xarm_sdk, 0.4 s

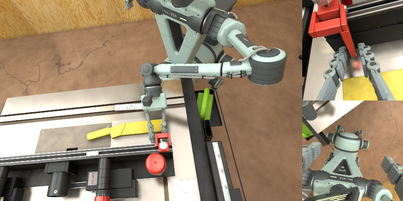R 407 -5 380, 0 0 -100, 0 -100 0, 116. L 596 302 73, 58 58 -57, 71 -71 0, 25. Camera 728 490 723, -31 -42 -86, -66 74 -12
right.set_servo_cartesian([407.2, -4.5, 379.8, -180.0, 0.0, 0.0])
right.set_gripper_position(850)
left.set_servo_cartesian([596.2, 301.8, 73.3, -179.7, -55.1, 44.8])
left.set_gripper_position(181)

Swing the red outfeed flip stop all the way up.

right.set_servo_cartesian([407.2, -4.5, 379.9, -180.0, 0.0, 0.0])
left.set_servo_cartesian([596.5, 302.9, 72.6, -179.7, -55.2, 44.7])
left.set_gripper_position(64)
